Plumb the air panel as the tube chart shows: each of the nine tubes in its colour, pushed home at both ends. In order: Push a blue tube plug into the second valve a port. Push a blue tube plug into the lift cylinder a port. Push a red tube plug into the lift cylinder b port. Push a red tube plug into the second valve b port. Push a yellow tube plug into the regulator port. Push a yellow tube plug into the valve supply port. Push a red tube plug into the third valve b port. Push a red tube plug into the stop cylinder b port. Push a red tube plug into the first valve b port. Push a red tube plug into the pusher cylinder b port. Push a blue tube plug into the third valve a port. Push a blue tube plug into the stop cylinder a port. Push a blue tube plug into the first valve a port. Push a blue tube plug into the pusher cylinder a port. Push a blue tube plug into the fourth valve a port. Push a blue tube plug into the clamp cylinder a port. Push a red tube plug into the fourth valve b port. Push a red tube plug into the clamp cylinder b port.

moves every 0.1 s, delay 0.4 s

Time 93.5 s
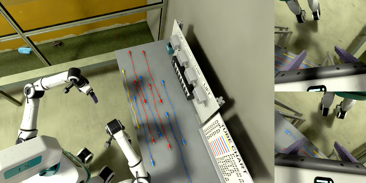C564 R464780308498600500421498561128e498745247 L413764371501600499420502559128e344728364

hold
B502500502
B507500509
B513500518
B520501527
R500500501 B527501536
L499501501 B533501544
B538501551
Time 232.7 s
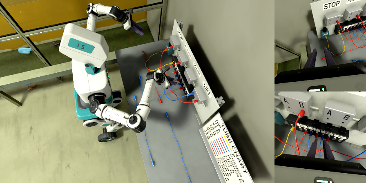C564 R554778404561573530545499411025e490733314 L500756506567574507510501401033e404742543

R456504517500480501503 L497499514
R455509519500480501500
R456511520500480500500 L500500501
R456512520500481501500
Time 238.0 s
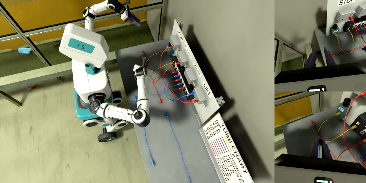C564 R509792444516573566592513464014e498738325 L496756523567574508511501401033e397750545

R504494505500504501500
R510487510501508502500
R517480516502511503500
R523476520503515504500
R524474521503517505500
R524473521503517504500
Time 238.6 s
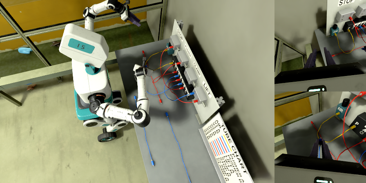C564 R510791445517573566591513462014e498737326 L496756523567574508510501401033e397750545

R524472521503516503500
R524473521504516503500
R524473521505517503500e494483527
R523473520505517503500e492483529
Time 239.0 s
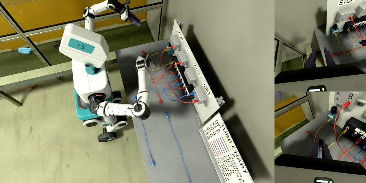C564 R519779454527573563578522442014e498730338 L496756523567574508511501401033e397750545

R523474521505516503500
R524477522505516502500
R523485521505516502500
R522493519505516501500
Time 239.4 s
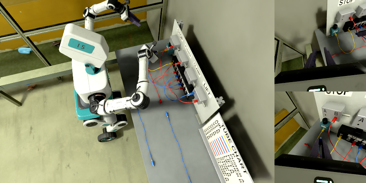C564 R529768463538571559560530426014e496723351 L496756523567574508511501401033e397750545

R522502517505515501500
R520508515504514501500
R514510511503510500500
R508508506502505499500
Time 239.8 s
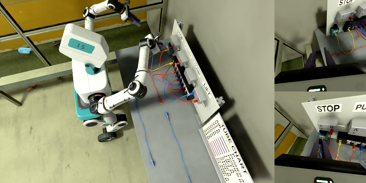C564 R539760472549569553538537416014e492721366 L495756523567574508511501401033e397750545

R503504502501502500500
hold
R500500500500500500500
hold
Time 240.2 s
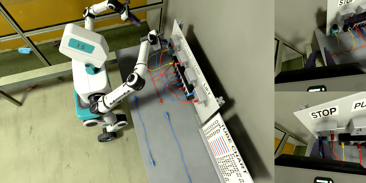C564 R545762478556568547523542412014e491722374 L496756523567574508511501401033e397750545

hold
R503500501
R507500503
R510500503
R511500503
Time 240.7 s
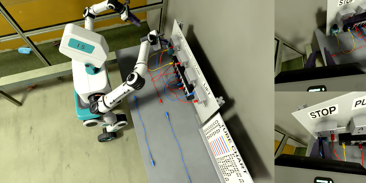C564 R546763479557567547522543412014e491723375 L496756523567574508510501401033e397750545

R511500502
R513500502
R512500502
R507500501
